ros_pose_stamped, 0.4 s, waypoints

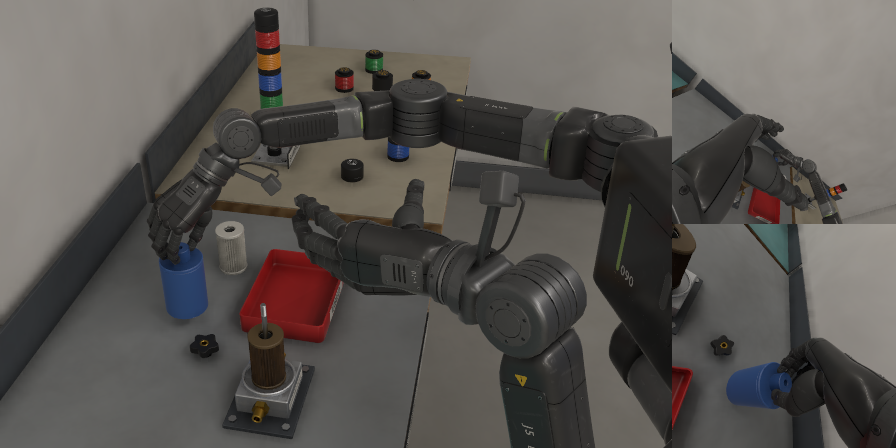R 688 -368 992, 22 -21 -95, 73 68 2, 24, tips 15 27 124, 21 65 125, 4 67 126, -12 60 122, -28 62 109. L 470 63 1342, 1 -100 -6, -100 -1 8, 96, tips 15 12 123, 21 -106 124, 4 -106 125, -13 -107 122, -28 -104 102. Camera 600 728 1775, -13 -81 -57, -99 16 -1
right_pose: {position: {x: 0.6879, y: -0.3680, z: 0.9923}, orientation: {x: 0.396, y: 0.906, z: -0.052, w: 0.142}}
right_gripper: {position: 0.0240}
right_thumb: {thumb_x: 0.0147, thumb_y: 0.0269, thumb_z: 0.1241}
right_index: {index_x: 0.0208, index_y: 0.0652, index_z: 0.1254}
right_middle: {middle_x: 0.0038, middle_y: 0.0666, middle_z: 0.1259}
right_ring: {ring_x: -0.0122, ring_y: 0.0604, ring_z: 0.1219}
right_little: {little_x: -0.0278, little_y: 0.0621, little_z: 0.1092}
left_pose: {position: {x: 0.4695, y: 0.0631, z: 1.3420}, orientation: {x: 0.538, y: -0.490, z: 0.467, w: 0.502}}
left_gripper: {position: 0.0960}
left_thumb: {thumb_x: 0.0150, thumb_y: 0.0120, thumb_z: 0.1231}
left_index: {index_x: 0.0211, index_y: -0.1056, index_z: 0.1242}
left_middle: {middle_x: 0.0040, middle_y: -0.1062, middle_z: 0.1253}
left_ring: {ring_x: -0.0126, ring_y: -0.1069, ring_z: 0.1215}
left_little: {little_x: -0.0281, little_y: -0.1044, little_z: 0.1022}

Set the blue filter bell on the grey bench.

right_pose: {position: {x: 0.6893, y: -0.3704, z: 0.9844}, orientation: {x: 0.399, y: 0.904, z: -0.053, w: 0.141}}
right_gripper: {position: 0.0095}
right_thumb: {thumb_x: 0.0155, thumb_y: 0.0464, thumb_z: 0.1182}
right_index: {index_x: 0.0202, index_y: 0.0544, index_z: 0.1224}
right_middle: {middle_x: 0.0043, middle_y: 0.0585, middle_z: 0.1229}
right_ring: {ring_x: -0.0123, ring_y: 0.0610, ring_z: 0.1219}
left_pose: {position: {x: 0.4689, y: 0.0637, z: 1.3422}, orientation: {x: 0.538, y: -0.491, z: 0.467, w: 0.503}}
